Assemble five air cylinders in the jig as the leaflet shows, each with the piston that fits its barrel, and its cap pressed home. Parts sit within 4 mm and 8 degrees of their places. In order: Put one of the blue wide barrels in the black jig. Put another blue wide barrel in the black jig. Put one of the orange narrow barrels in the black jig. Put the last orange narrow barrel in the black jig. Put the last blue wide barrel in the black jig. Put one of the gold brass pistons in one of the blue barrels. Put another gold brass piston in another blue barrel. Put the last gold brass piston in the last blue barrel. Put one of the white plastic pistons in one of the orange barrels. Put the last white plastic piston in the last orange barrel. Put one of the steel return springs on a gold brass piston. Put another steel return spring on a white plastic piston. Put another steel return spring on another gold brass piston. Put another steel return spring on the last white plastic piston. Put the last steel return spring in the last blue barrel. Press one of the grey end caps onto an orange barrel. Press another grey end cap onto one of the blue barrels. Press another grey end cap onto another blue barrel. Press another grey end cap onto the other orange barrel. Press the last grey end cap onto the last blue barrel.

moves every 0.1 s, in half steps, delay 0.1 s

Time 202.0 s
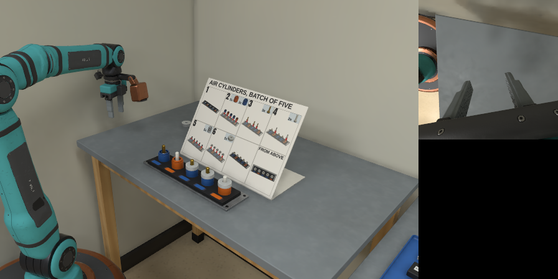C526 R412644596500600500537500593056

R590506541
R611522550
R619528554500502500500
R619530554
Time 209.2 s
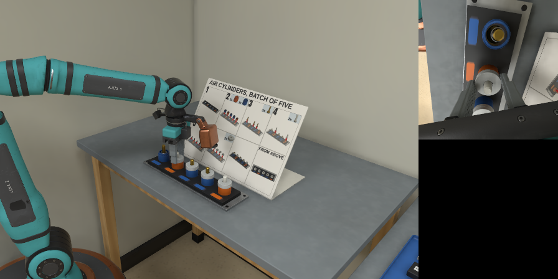C526 R477657529500600500539500592041

R497488499
R497486499
hold
hold
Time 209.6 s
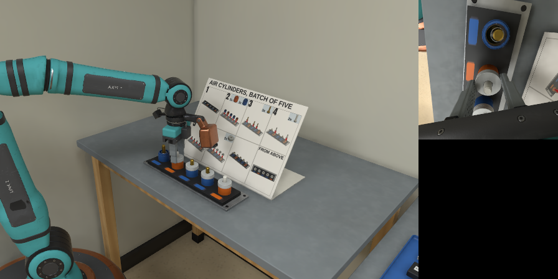C526 R476656529500600500539500592041

hold
R499496498500500500500
R499498498
R499502498
R499508498
R497508499
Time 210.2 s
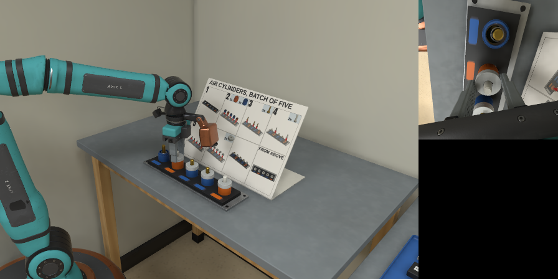C526 R477656529500600500539500592041

R497504499500500500515
R497500499
hold
hold
